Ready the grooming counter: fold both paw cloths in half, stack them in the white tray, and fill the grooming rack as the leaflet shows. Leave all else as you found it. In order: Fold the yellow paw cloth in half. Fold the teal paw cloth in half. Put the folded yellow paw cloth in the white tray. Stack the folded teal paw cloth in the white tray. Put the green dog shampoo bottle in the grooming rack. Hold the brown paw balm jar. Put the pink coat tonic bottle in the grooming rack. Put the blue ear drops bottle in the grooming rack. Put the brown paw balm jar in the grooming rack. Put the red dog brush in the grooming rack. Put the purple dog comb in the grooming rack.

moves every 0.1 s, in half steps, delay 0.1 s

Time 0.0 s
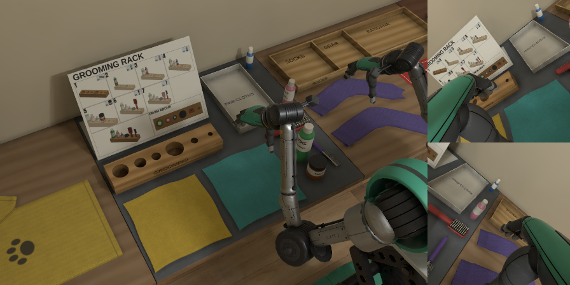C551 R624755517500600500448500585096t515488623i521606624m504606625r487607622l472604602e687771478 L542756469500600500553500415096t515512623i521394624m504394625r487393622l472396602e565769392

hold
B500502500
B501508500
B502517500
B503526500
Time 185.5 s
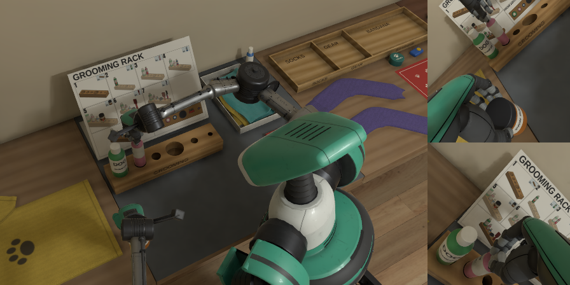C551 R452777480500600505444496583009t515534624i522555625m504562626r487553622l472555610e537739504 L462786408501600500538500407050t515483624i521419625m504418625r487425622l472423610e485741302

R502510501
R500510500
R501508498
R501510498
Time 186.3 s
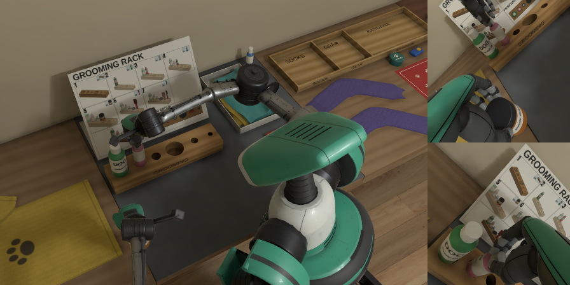C551 R452781480500600505444495583009t515534624i522555625m504562626r487553622l472555610e537741504 L462786408501600500538500407050t515483624i521419625m504418625r487425622l472423610e485741302

R503510499
R503510499
R502510501
R500510500
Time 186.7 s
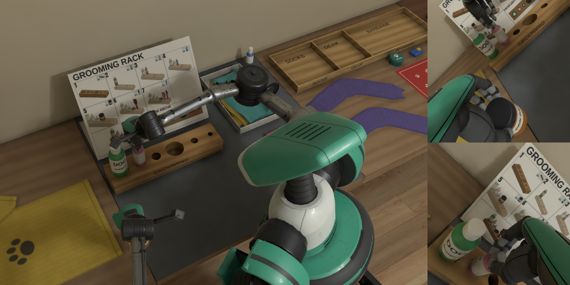C551 R452784480500600505444496583009t515534624i522555625m504562626r487553622l472555610e537743504 L462786408501600500538500407050t515483624i521419625m504418625r487425622l472423610e485741302

R500510500
R501510498t500519494i499496498
R501508498
R500498500
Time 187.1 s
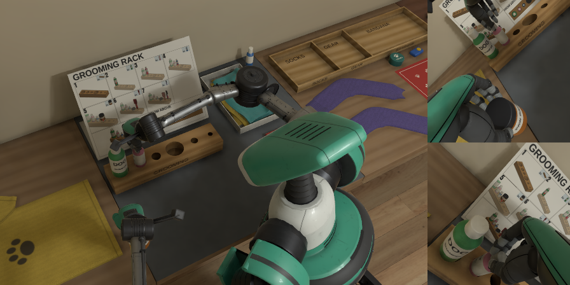C551 R452785480500600505444495583009t515534624i522555625m504562626r487553622l472555610e537744505 L462786408501600500538500407050t515483624i521419625m504418625r487425622l472423610e485741302

R500498500500500500500
hold
hold
hold
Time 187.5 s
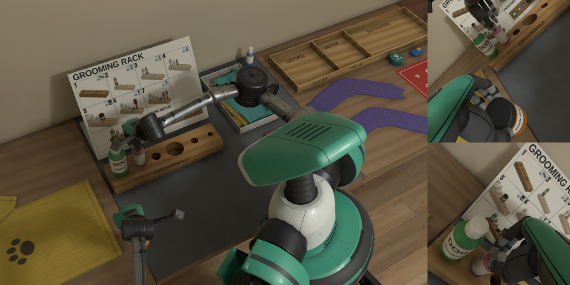C551 R452785480500600505444495583009t516534625i521555625m504562626r487553622l472555610e537744505 L462786408501600500538500407050t515483624i521419625m504418625r487425622l472423610e485741302

hold
Rt500518493
R498500499t500509497i500498499m500492496
Rt500499500i500501500m500500501
Rm500501500r500501500l500501500
Rt500498500i500502500m501502500r500502500l500502500
Rt500498500i500502500m500502499r500503500l500503500
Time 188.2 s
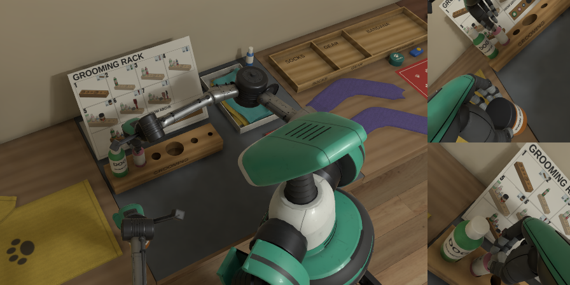C551 R452785480500600505444495583012t516533625i521556625m504564627r487553622l472555610e537744504 L462786408501600500538500407050t515483624i521419625m504418625r487425622l472423610e485741302

Ri500502500r500503500l500503500
hold
hold
Rt500495500i500508500m500505500r500509500l500507500
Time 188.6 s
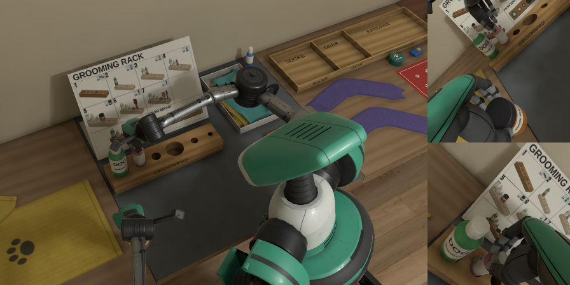C551 R452785480500600505444495583016t516531625i521558625m504566626r487556622l472558610e537744504 L462786408501600500538500407050t515483624i521419625m504418625r487425622l472423610e485741302

Rm500504500l500510500
Rm500503499r500510500
Rt500500499i500502500m500498499r500504500
R503494499t500496500i500506501m500503500r500507500l501507499
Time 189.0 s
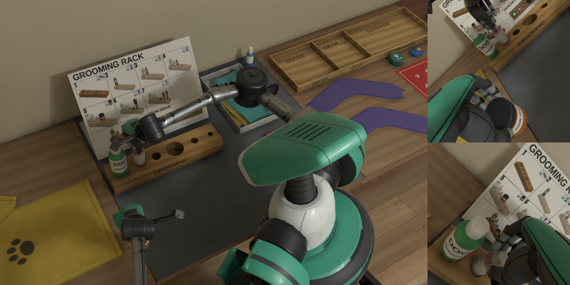C551 R452785480500600505444495583026t515526625i521566625m504569626r487566622l472568610e537744504 L462786408501600500538500407050t515483624i521419625m504418625r487425622l472423610e485741302

R503490499t500498500i500503500m501500500r500503500l501503500
R502474501t500494500i500506500m500504500r500506500l500506500
R503458502t500499500i500501500m500499500r500501500l499500500
R505452503t500496500i500504500m500503500r500503500l500503500
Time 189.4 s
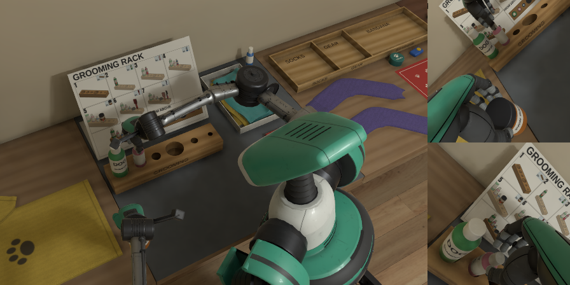C551 R452782480499600505444495583033t515523624i521571625m504571625r487571622l472573610e537743504 L462786408501600500538500407050t515483624i521419625m504418625r487425622l472423610e485741302

R505462503
R503478502
Rt500499500
hold
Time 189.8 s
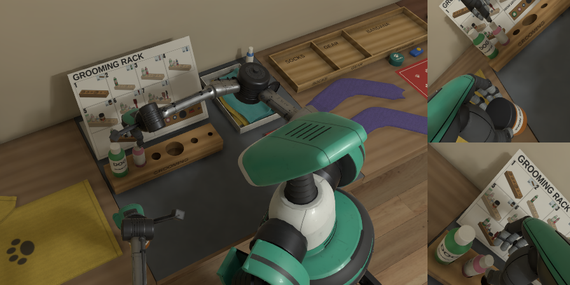C551 R453776480500600505444495583038t515520624i521573625m504573625r487573622l472575610e538740504 L462786408501600500538500407050t515483624i521419625m504418625r487425622l472423610e485741302

R501498498
R501498498
hold
R502498501
R507496504
R515494509499502502500
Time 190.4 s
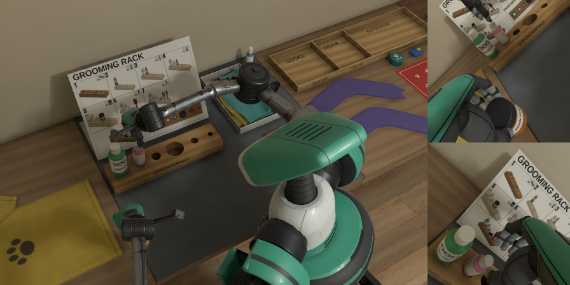C551 R453775480500600505444495583038t515520624i521574625m504573625r487573622l472575610e538740504 L462786408501600500538500407050t515483624i521419625m504418625r487425622l472423610e485741302

R523492516497502501500
R533488523497502501500
R542486531497504498500e537492528
R551484539497506498500
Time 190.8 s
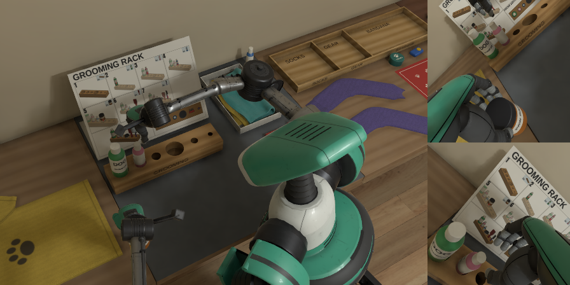C551 R458774484499600504445496583038t515520624i521574625m504573625r487573622l472575610e544740509 L462786408501600500538500407050t515483624i521419625m504418625r487425622l472423610e485741302

R558482543496508500500
R563482546496508500500
R566486550496508500500
R565490552498508499500
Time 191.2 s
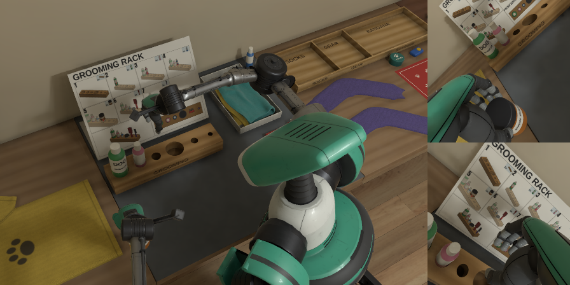C551 R468771492499600501449498586038t515520624i521574625m504573625r487573622l472575610e552740515 L462786408501600500538500407050t515483624i521419625m504418625r487425622l472423610e485741302

R564494553498510499500e566500526
R562498552498510499500
R564500553499512502500
R565502552499514502500
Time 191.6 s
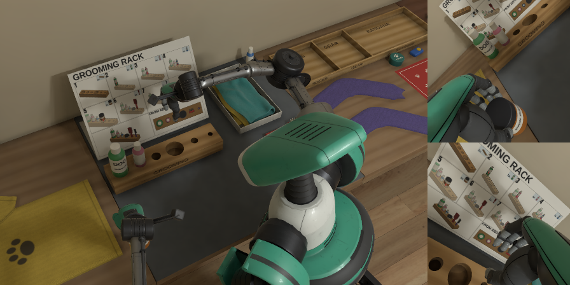C551 R482769504499600500455500589038t515520624i521574625m504573625r487573622l472575610e569741522 L462786408501600500538500407050t515483624i521419625m504418625r487425622l472423610e485741302

R564502553500514500500
R562502555500514500500
R560502556500516500500
R560502556499518502500e564502502
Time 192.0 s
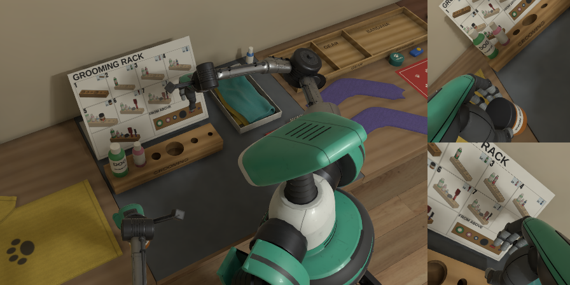C551 R494770516498600500465499594038t515520624i521574625m504573625r487573622l472575610e583743525 L462786408501600500538500407050t515483624i521419625m504418625r487425622l472423610e485741302

R559504557499518502500
R559504560500518500500
R558506559500518500500
R555504560500518500500
